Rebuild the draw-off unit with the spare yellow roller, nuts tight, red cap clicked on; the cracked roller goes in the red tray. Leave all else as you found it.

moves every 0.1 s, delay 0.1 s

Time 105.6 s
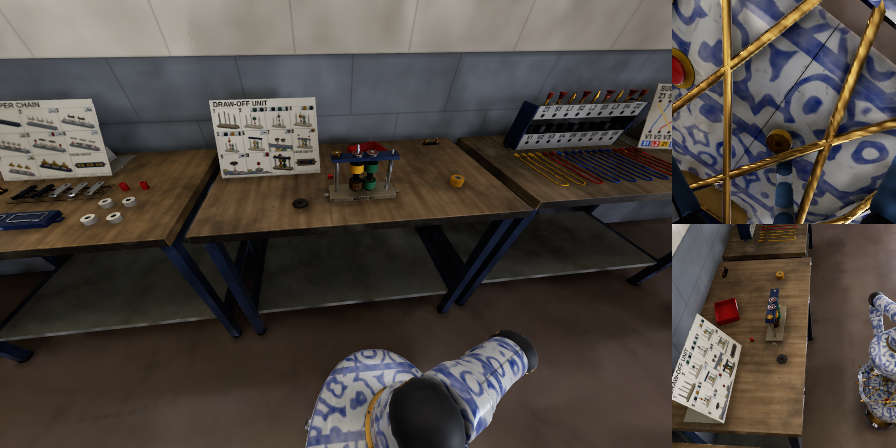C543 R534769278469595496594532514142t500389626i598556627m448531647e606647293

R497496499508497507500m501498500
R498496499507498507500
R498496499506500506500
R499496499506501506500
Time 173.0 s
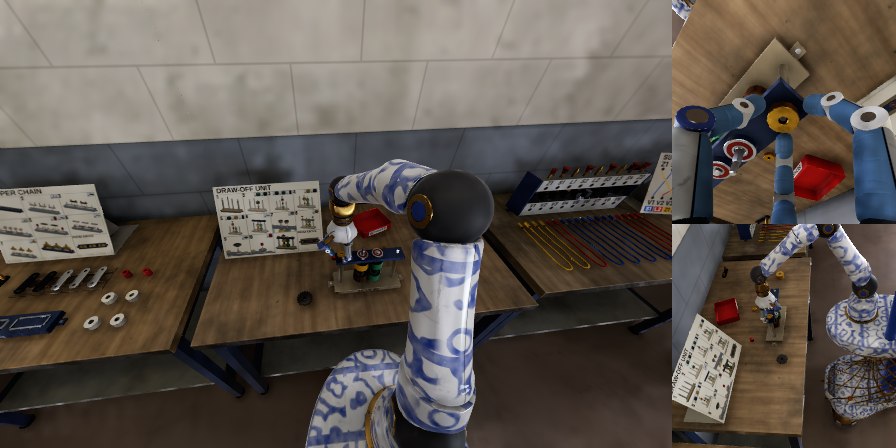C543 R502644370500600500482500598040t500472647i524514646m476514646e532543305

R500500500500554500500
R500500500500554500500
R500500499500554500500
R500500499500554500500
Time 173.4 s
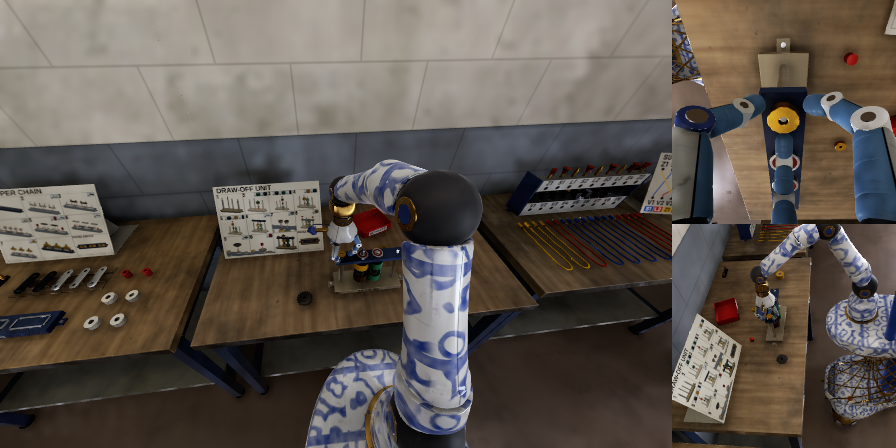C543 R502644370500600500558500581040t500472647i524514646m476514646e527542303

R500499500500554499500
R500499500500554499500
R500500500500554500500
R500500500500554500500
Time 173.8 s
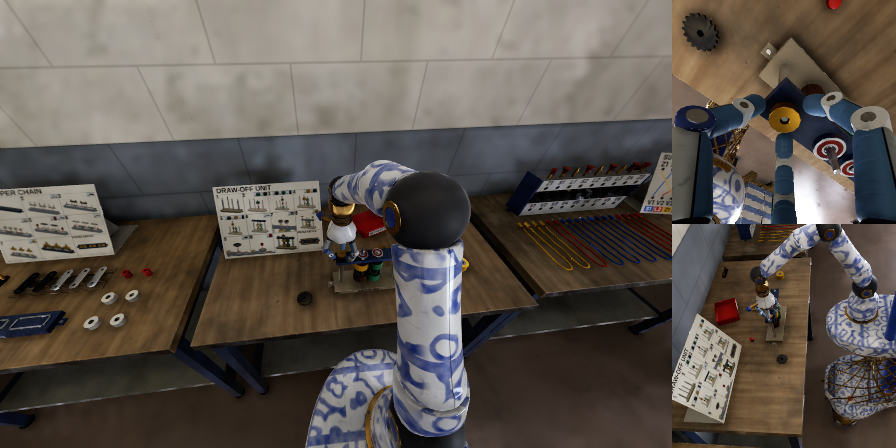C543 R502644370500600500599500516040t500472647i524514646m476514646e524542302

R500500500500554500500
R500500500500554500500
R500500500500550500500e496500499
R500500500500531500500
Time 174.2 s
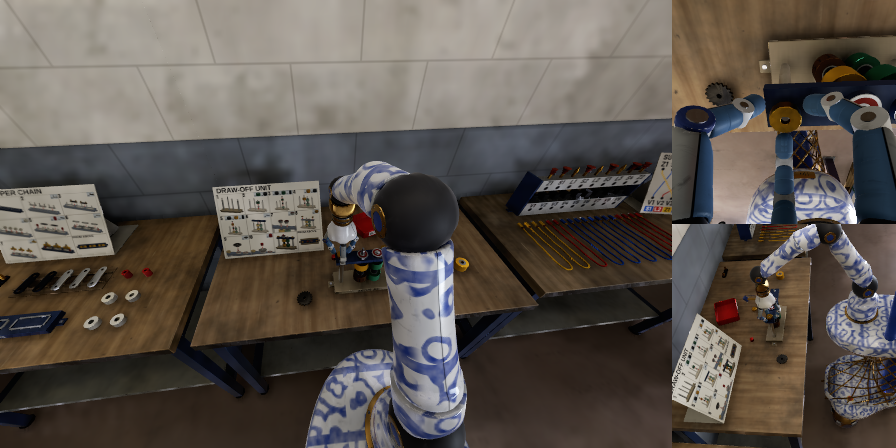C543 R502644370500600500581500442040t500472647i524514646m476514646e521542301

R500500500500512500500
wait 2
Rt500503500i498499500m502499500
Rt500505500i496498500m504498500
Rt500505500
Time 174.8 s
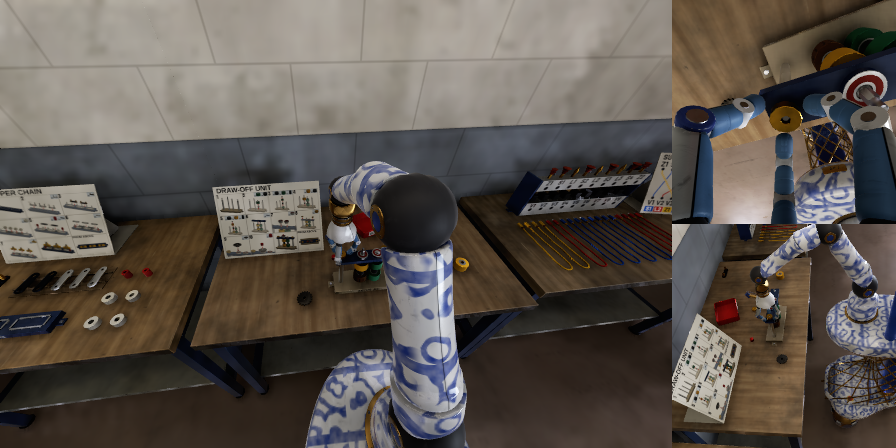C543 R502644370500600500575500434038t500474647i524514646m477514646e520542301

Rt500505500i496498500m504498500
Rt500505500i496498500m504497500
Rt500505500i496498500
Rt500501500i501500500m504497500
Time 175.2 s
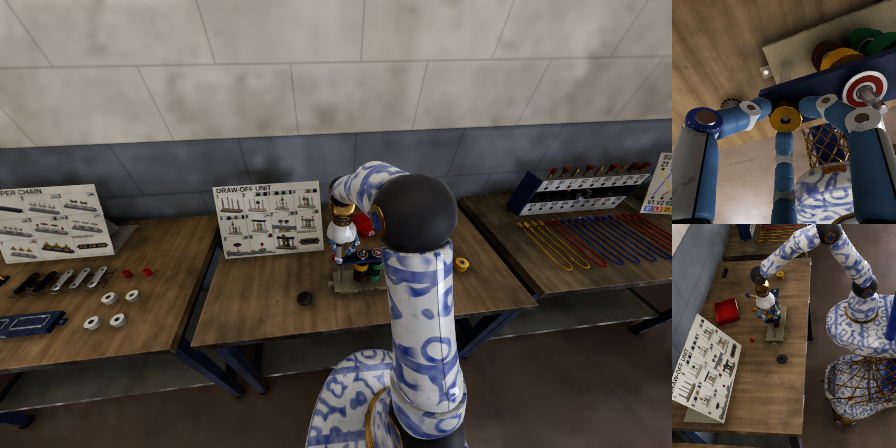C543 R502644370500600500575500434028t500479647i520512647m481511646e520542301

Rt500502499i499499499m501499499
Rt500506497i494496497m506497497
Rt500509497i489494496m508495496
Rt500508497i490494496
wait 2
R501499500500496500500
R501499500500491500500
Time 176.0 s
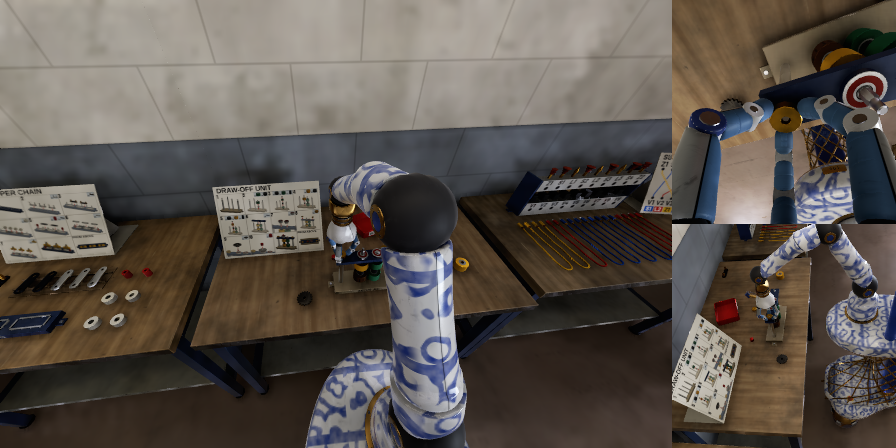C543 R502644370500600500576500435025t500481647i519512646m482510646e521542301

R500499500500485500500
R500500499500477500500i493494497m509497497
R500500499500464500500
R501499500500452500500
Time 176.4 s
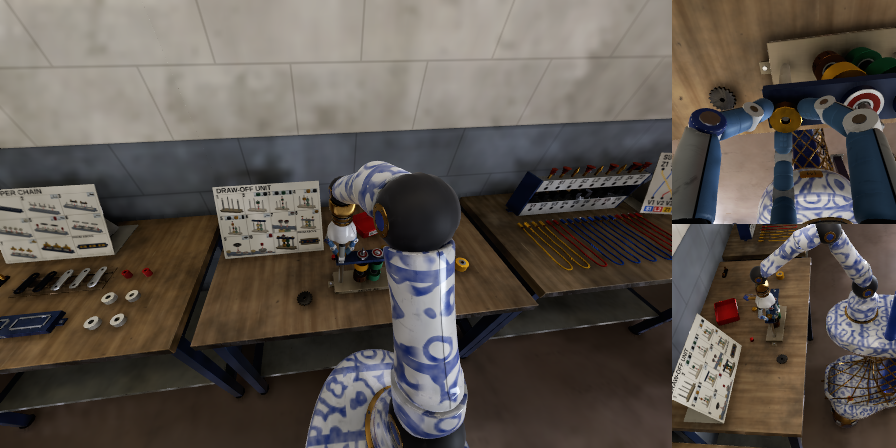C543 R502644370500600500594500465025t500481647i519512646m482510646e522542302

R501499500500446500500t500508496i491493495m510496495
R501500500500445500500t500509496i489492495m511495495
R501500500500445500500t500510495i488492494m512494494
R500499501500444500500
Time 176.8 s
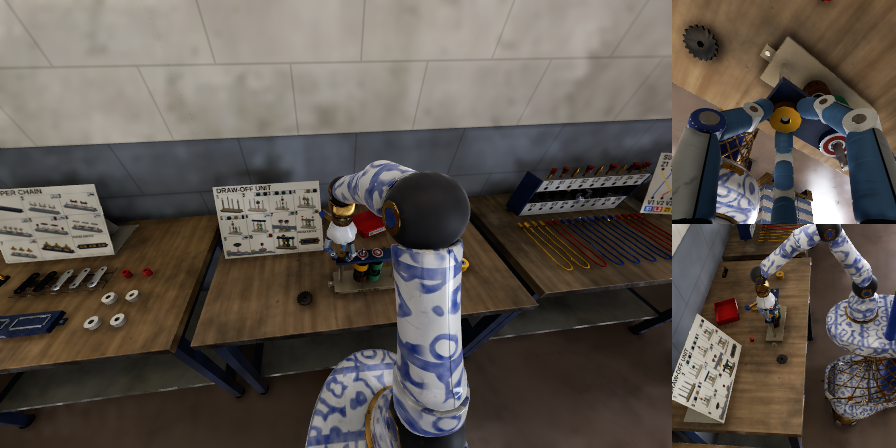C543 R502644370500600500590500543025t500481647i518511646m482510646e525542303

R500499501500445500500
R500499501500445501500
R500499500500445501500
R500499501500445500500e512501504
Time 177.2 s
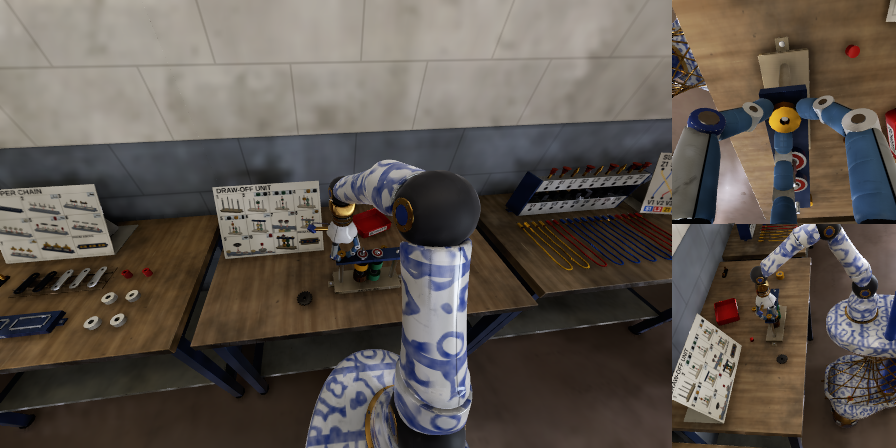C543 R502644370500600500532500595025t500481646i518511646m482510646e528542303

R500499501500444500500
R500499501500445500500
R499500500500446501500
R499500500500445501500
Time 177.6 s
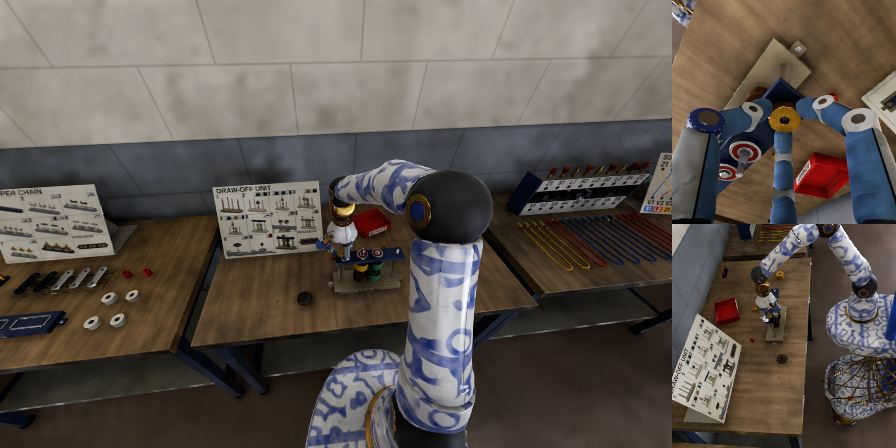C543 R502644370500600500453500588024t500480646i518510646m482509646e533543305

R500499500500446500500
R499499500500445500500
R500500500500445500500
R500500500500445500500
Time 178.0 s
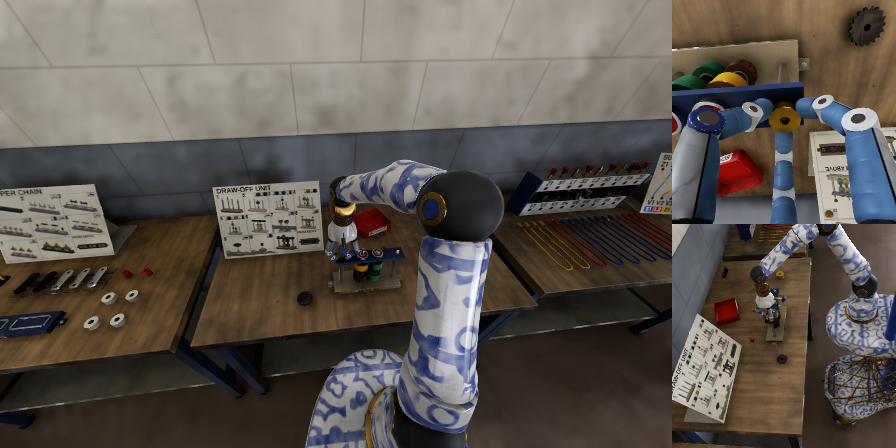C543 R502644370500600500404500527024t500481646i518510646m483510646e537544306

R500500500500444500500e515506506
R500499500500444500500
R500500499500445500500
R500500499500446500500
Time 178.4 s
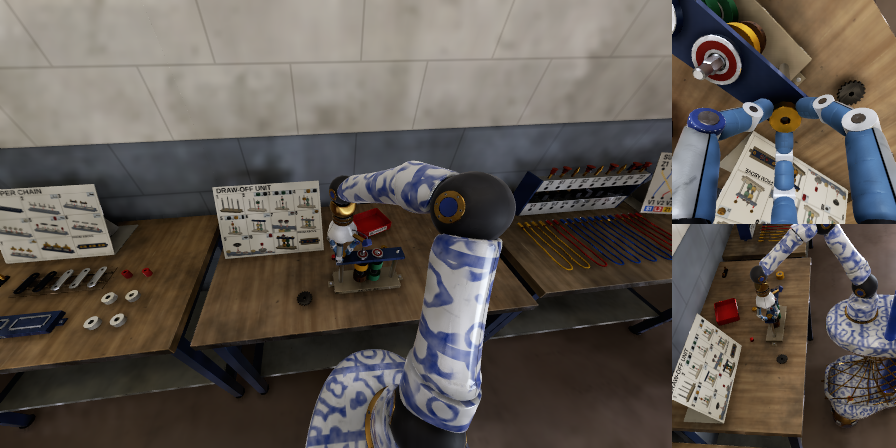C543 R502644370500600500414500449024t500481646i518510646m483510646e543546309

R500500499499445500500
R500499500499445500500
R500500499500445500500e518510509
R500500499500449500500
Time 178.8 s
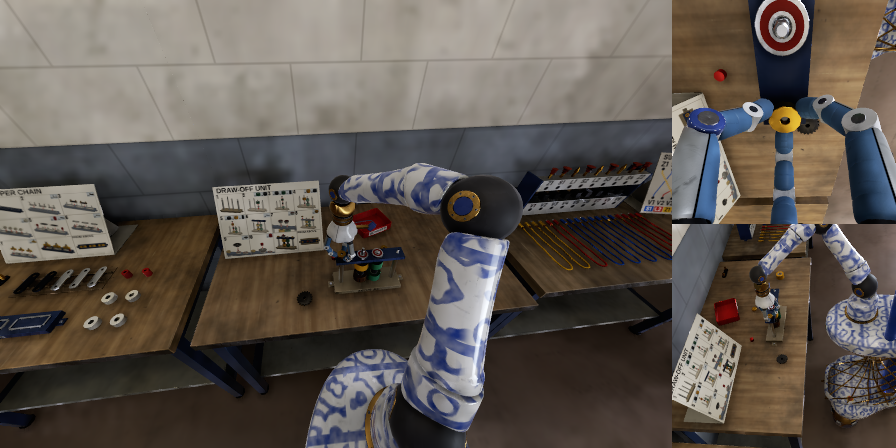C543 R502644370500600500478500403024t500481646i518510646m483510646e550550312

R501500500500467500500
hold
hold
Rt500507498i492496497m508495497
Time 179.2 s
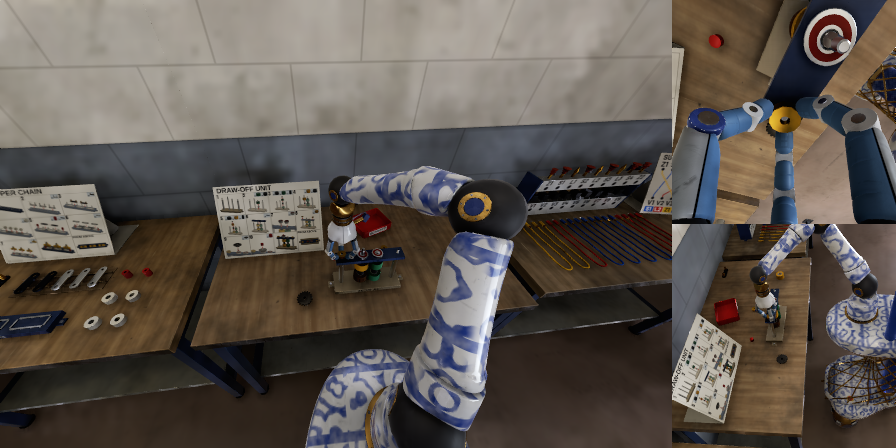C543 R502644370500600500507500400024t500481646i518510646m483510646e553552314

Rt500508497i491496496m509495496
R501499499t500509497i490495496m510494495
R500498499t500508497i492496497m508495496
R500497499i491495496m510495495
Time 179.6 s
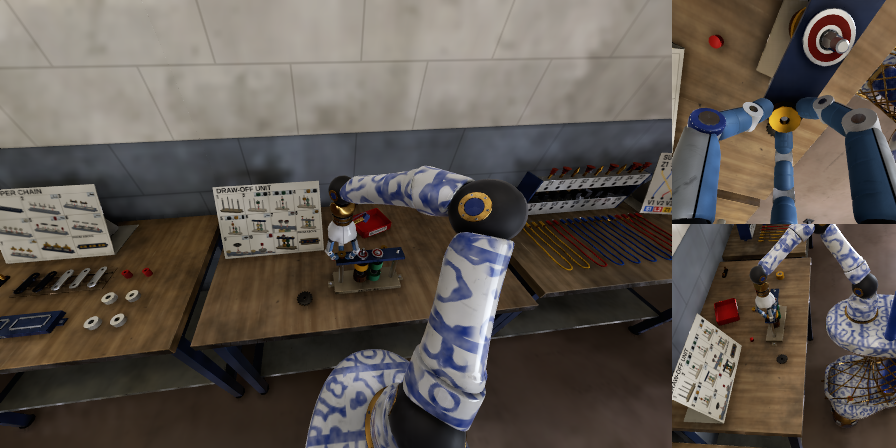C543 R502644370500600500506500400025t500480647i518511646m482510646e553552313

Rt500510496i490494495m511494495
R501498500t500509497i491495496m509495496
R501498500t500508497i492496496
Rt500509496i490495495m510494495
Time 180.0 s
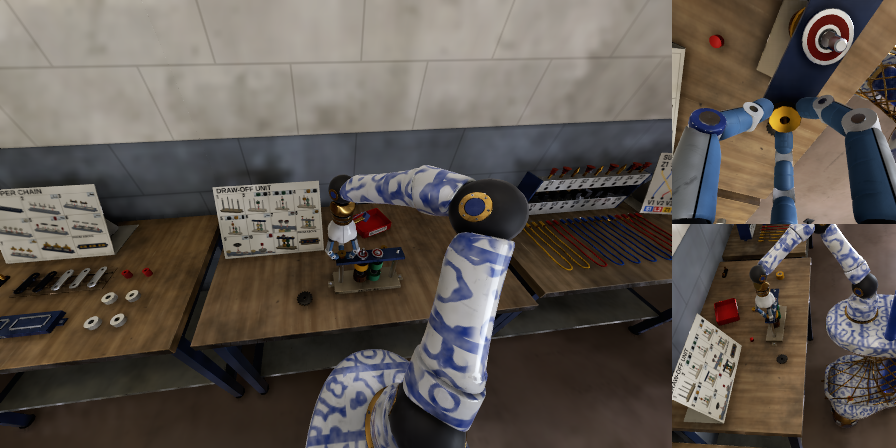C543 R502643370500600500506500400025t500480647i518511646m482510646e553551313

Rt500508497i492495497m509495496
Rt500509496i491495496m510495495
Rt500510495i490494495m511494494
R500498499
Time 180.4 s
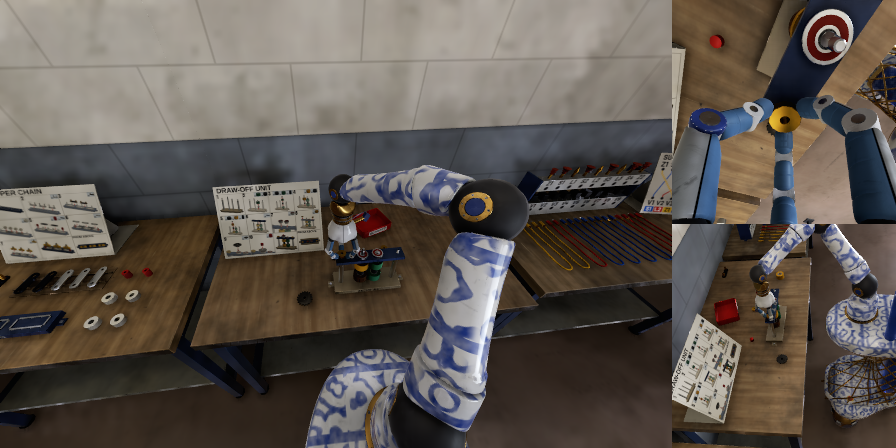C543 R502643370500600500506500400025t500481647i518511646m482510646e553551313

R500491499t500509496m511494495
R500484499m510494495
R500479499t500507497i492496496m508495496
R500477500t500506498i494497497m506496497
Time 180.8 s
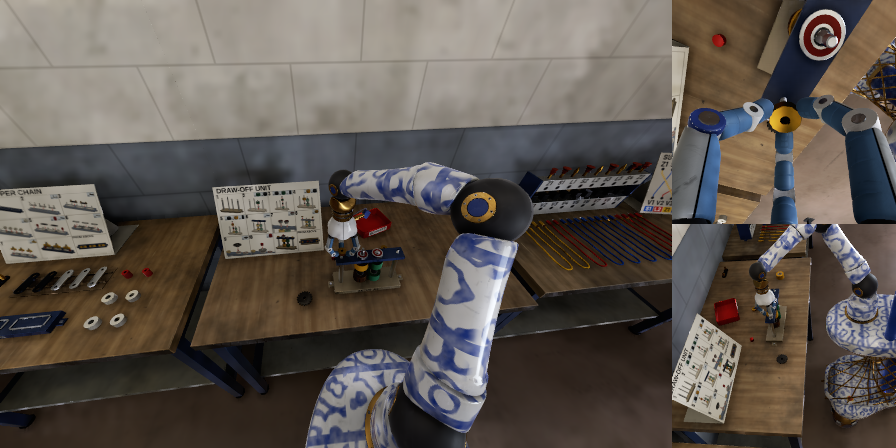C543 R502637370500600500506500400025t500481646i519511646m483510646e552550311

R499479501i493497497
R498483501500503500500t500507498i492496497m507495497
R491493501500512500500t500508497i491495496m508494496
R483502502500522500500m509494496
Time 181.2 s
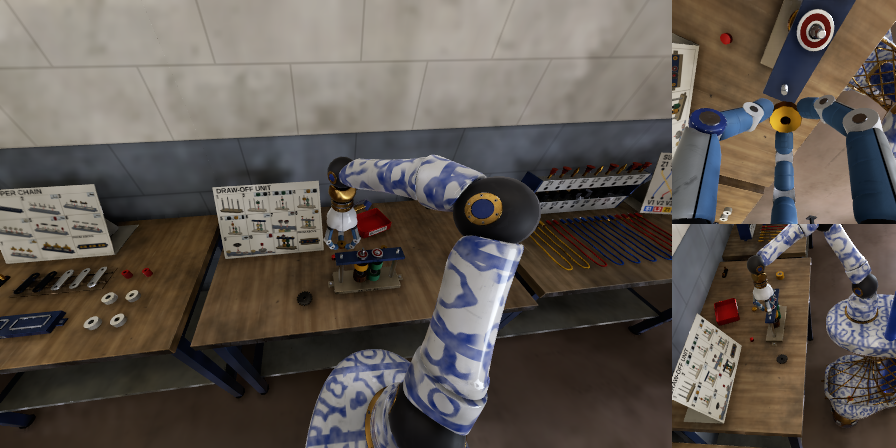C543 R500631370500600500499500400025t500481647i519511646m482510646e550548309

R474510504500532500500
R468513505500540500500
R467516505500543500500
R469518505500544500500
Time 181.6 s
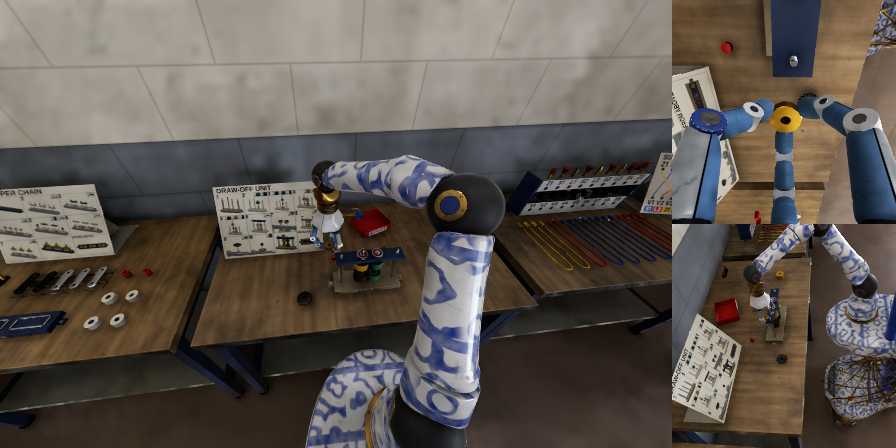C543 R488636372500600499448500415025t500481647i519511646m483510646e540550314

R471520504501544500500
R472523504501545500500
R473525504501545500500
R474526504501544500500
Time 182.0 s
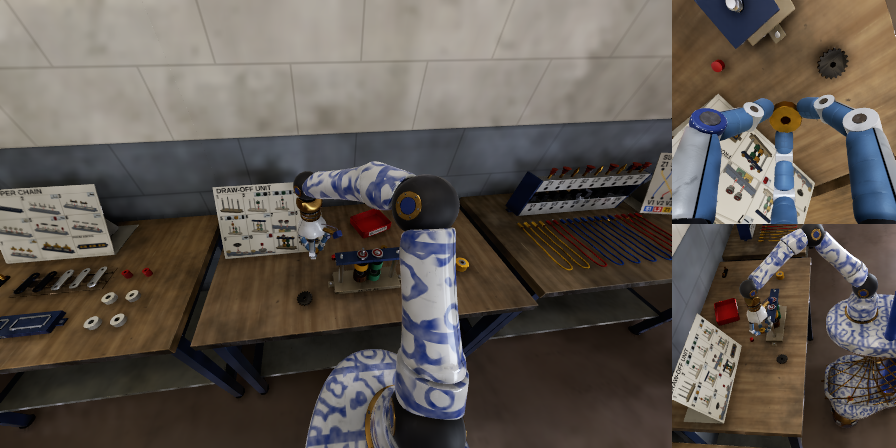C543 R476646374500600499407500464025t500481647i519511646m483510646e529554319

R475526504501543501500
R477527503501540501500
R482530503501532500500
R487533502500522500500
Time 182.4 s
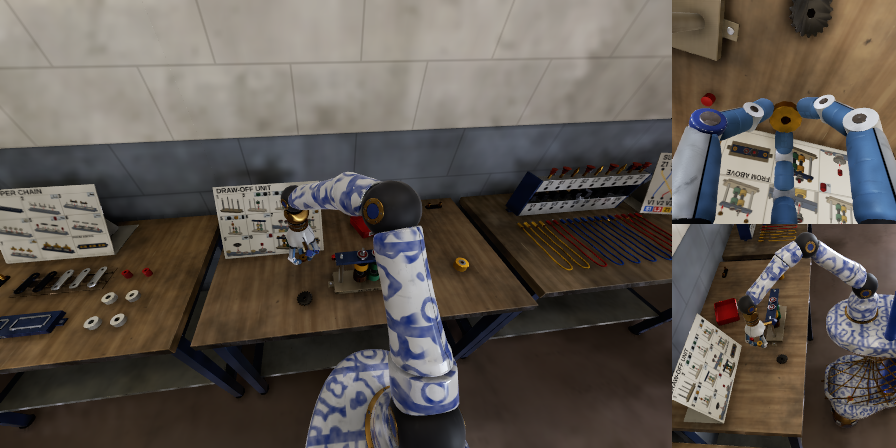C543 R466658375500600500402500520025t500481647i519511646m483510646e518560324

R494533501500511500500
R499533500e497515511
R500534500
R500534500
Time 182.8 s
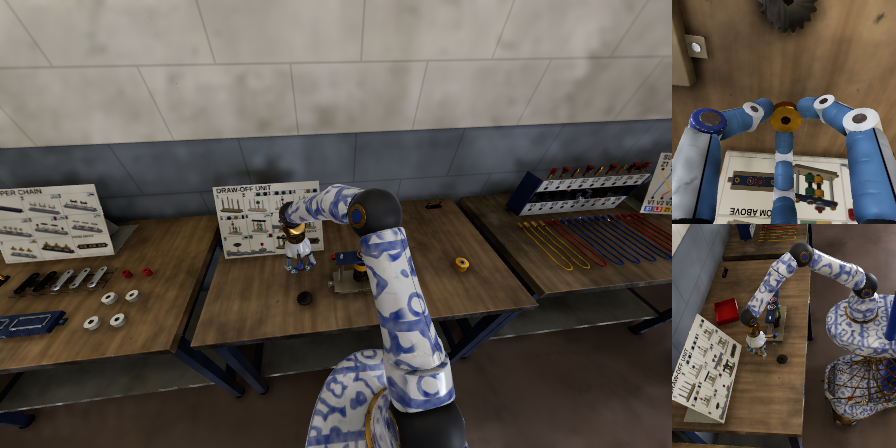C543 R465673376500600499404501530025t500481647i519511646m483510646e515567329

R500530499
R501525499
R501517500
R500511500
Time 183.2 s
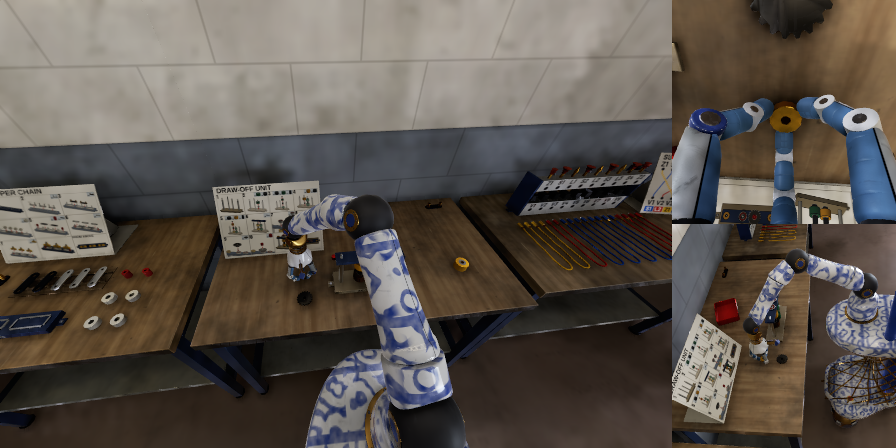C543 R465684376500600500404500529025t500481647i519511646m483510646e513572332

R500505500t500507497i492496497m507495497
Rt500506498i493497498m505496498
hold
hold
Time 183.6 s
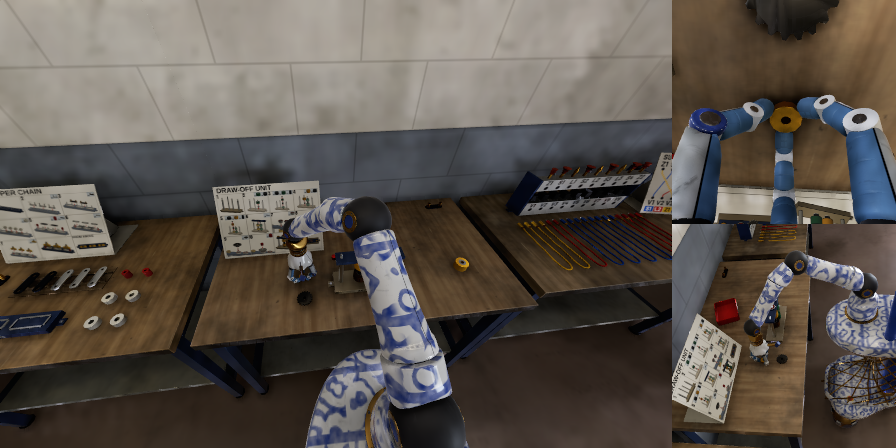C543 R465685376500600500404500529025t500481647i519512647m482510646e513573332

R500500500t500503499i497498499m503498499
Rt500500499i500499500m501500500
Rt500499500i501500500m499500500
Rt500498500i502501500m499501500
R500498500t500498500m498501500
R500495500t500497500i503502500m498502500
R500488500t500491500i507504500m493504500
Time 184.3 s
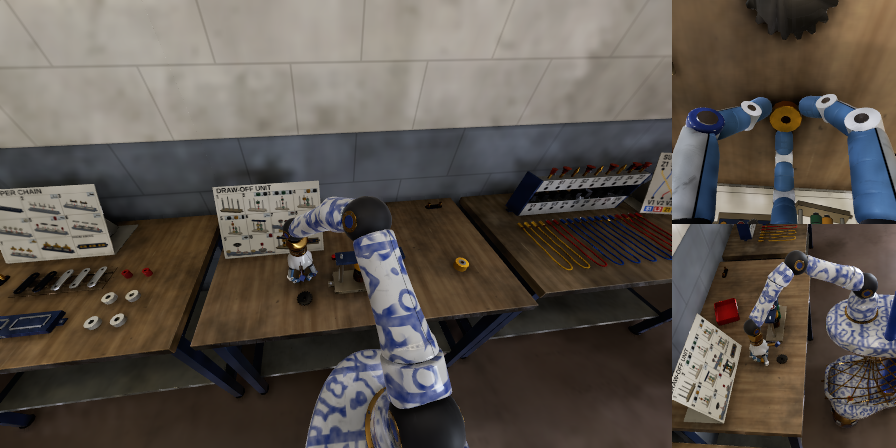C543 R465684376500600500404500529031t500478647i521513647m480512647e513572332

R501480499t500486500i512506500m488507500
R501469499t500482500i515508500m484509500
R500460500t500482500i517509500m483510500
R500455500t500482500i517510500m483510500
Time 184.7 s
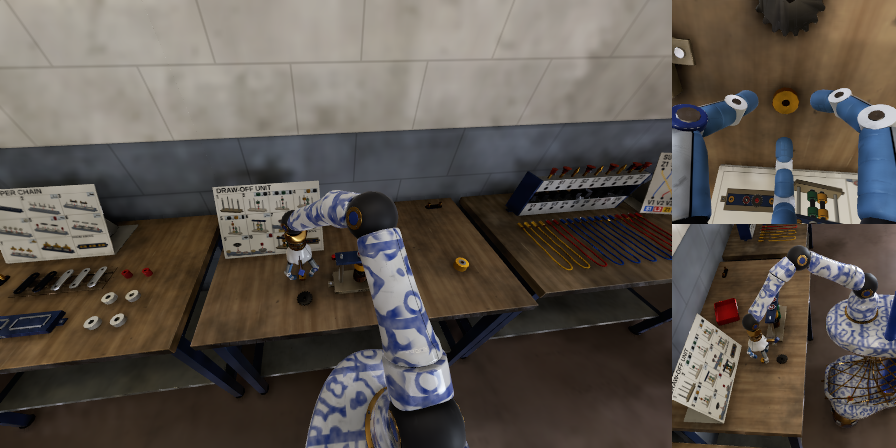C543 R465672376500600500404500529065t500460647i535520647m466520647e515566328

R502454500500502500500t500482500i517510500m483509500
R511455499500508500500t500482499i517510499m483509499
R520456499499514500500t500482499i517510499m483509499
R528457498499519500500t500486499
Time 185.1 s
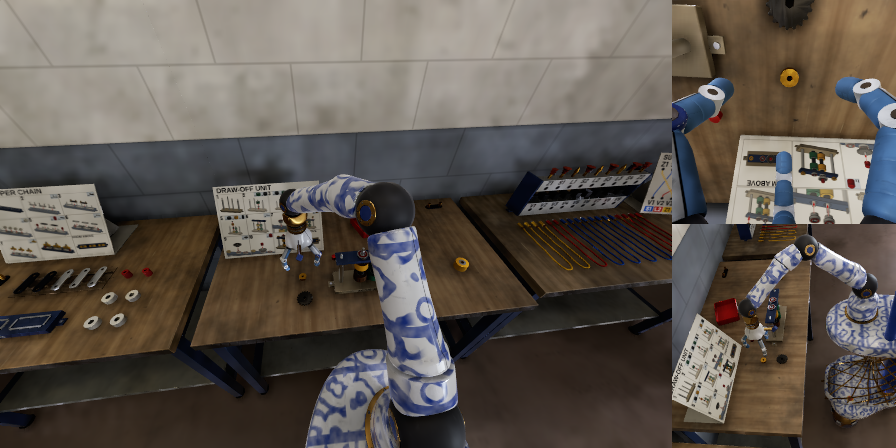C543 R469653375500600501408499539110t500438647i555532647m446531647e520556320

R534459499499523500500i506503500m493504500
R539463498500525500500i501501500
R543467498499526500500t500499500
R547473497499526499500
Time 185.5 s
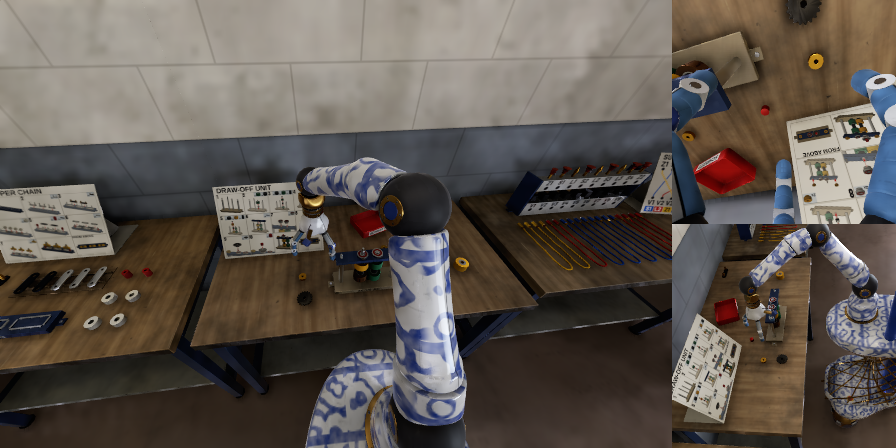C543 R485637375499600501428499569125t500429646i561535647m439535647e527546310

R551480498499526499500
R553487498499526500500
R554492497499525500500
R554497497500524499500
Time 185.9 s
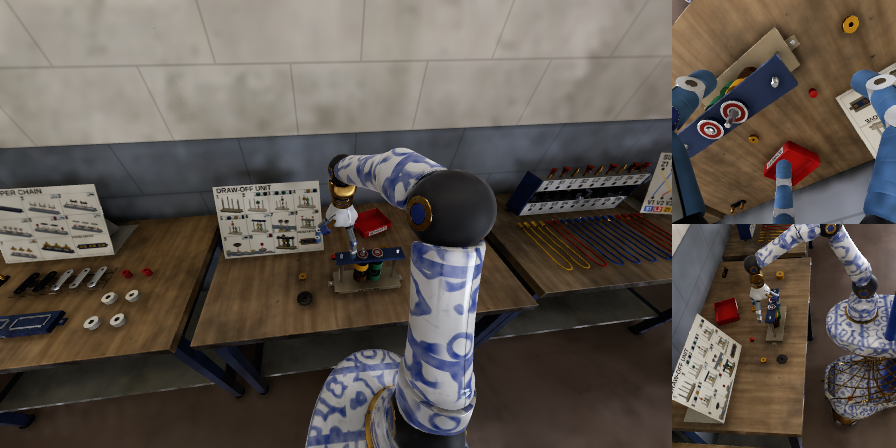C543 R507631374499600500458499591125t500429646i561536647m439535647e533541301

R551500498500523499500
R541507498500519499500
R530515499499514500500
R517524499499508500500
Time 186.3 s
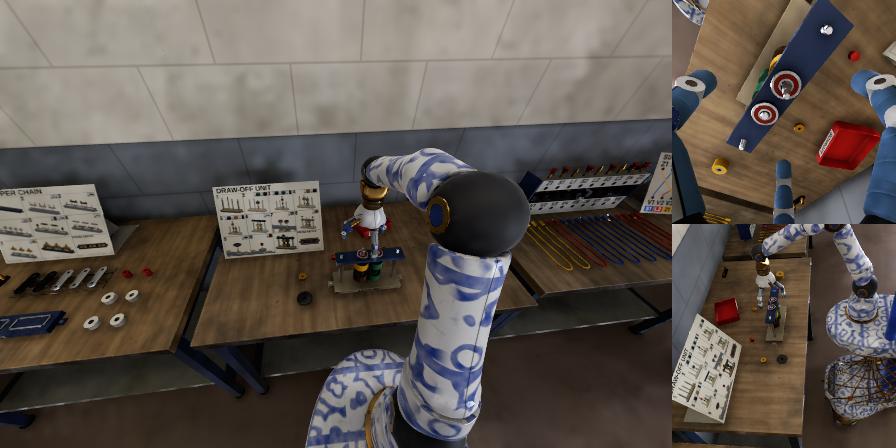C543 R525634373499600500485500599125t500429646i561536647m439535647e537540298

R507530500
R501530500e505506512
R499526500
R500520500
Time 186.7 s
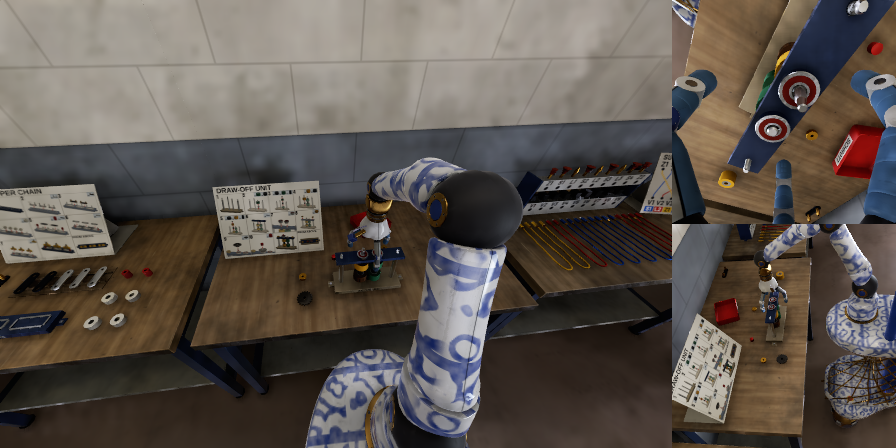C543 R526646373499600500487500599125t500429646i561536647m439535647e539542303

R499514500
R500507500
hold
hold
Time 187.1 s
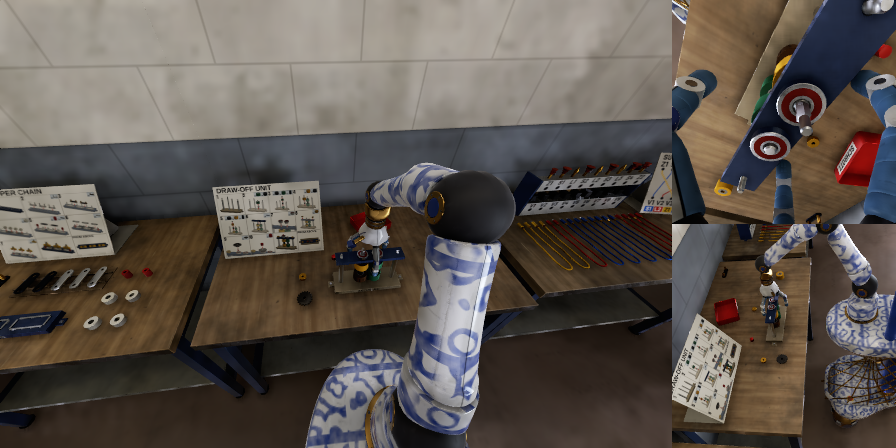C543 R526650373500600500487500599125t500429646i561536647m439535647e539543305

hold
Rt500510500i491495500m509495500
Rt500529502i486492501m514492501
Rt500530502i486492501m514492501
Rt500528500i488493500m511494500
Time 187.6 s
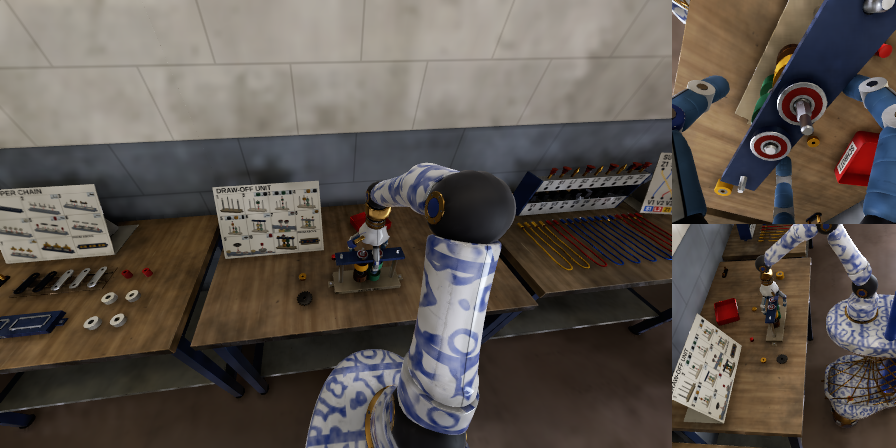C543 R526650373500600500487500599094t500452648i550530647m449529647e539543305

Rt500526498i487491499m513492499
Rt500521497i487490498m513491498
Rt500513499i488488498m513490498
Rt500518496i490486497m511488497
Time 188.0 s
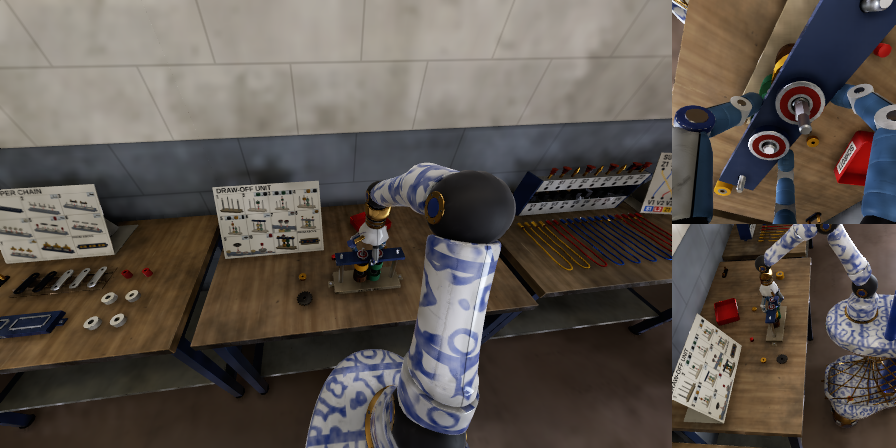C543 R526650373500600500487500599070t500470648i542528646m459527646e539543305

Rt500524494i492484498m507486498
Rt500526492i495482498m504485499
hold
R500501499t500513494i505496501m494496501
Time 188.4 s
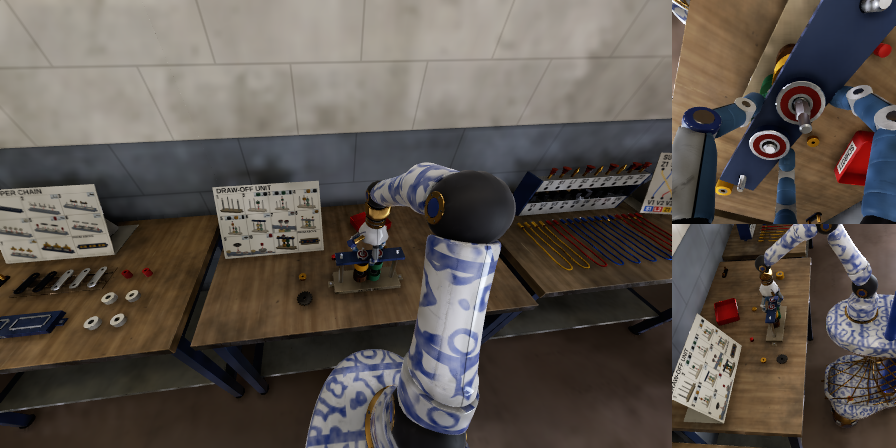C543 R526649373500600500487500599069t500472650i541528646m459527646e539543305

R500500499t500519490i507494501m491494501
R500496499t500522489i508491501m489492501
R500492500t500526486i508487499m489488500
R500488500t500530484i505485498m494485499
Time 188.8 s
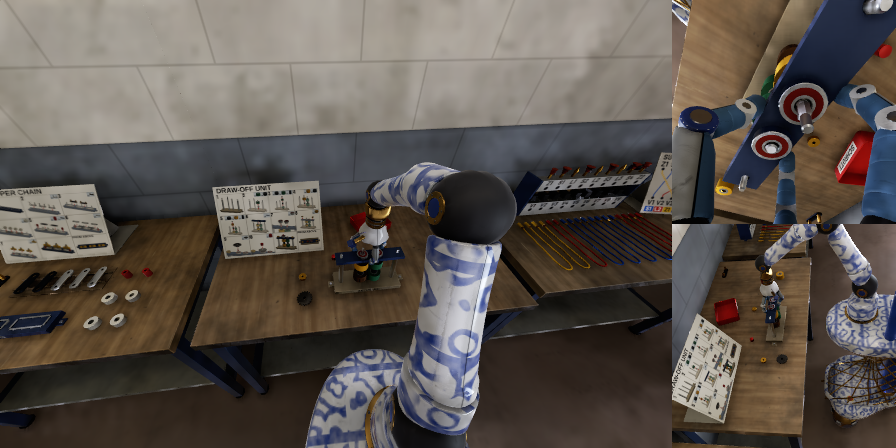C543 R526648373500600500487500599075t500474647i545530647m453531648e539543304

R500486500i502483497m499482497
R500486501
R500484501
R500482500
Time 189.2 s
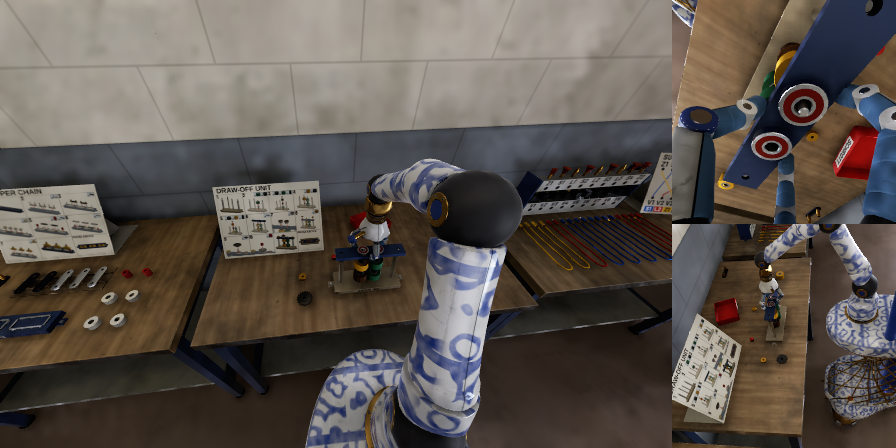C543 R526643373500600500487500599075t500475647i545531646m453530646e538542302

R500481500t500508500i498490502m507491501
R499483500t500511500i496485502m510486501
R499486500t500516498i495480501m511482500
R500491499t500523493i494479499m512479498
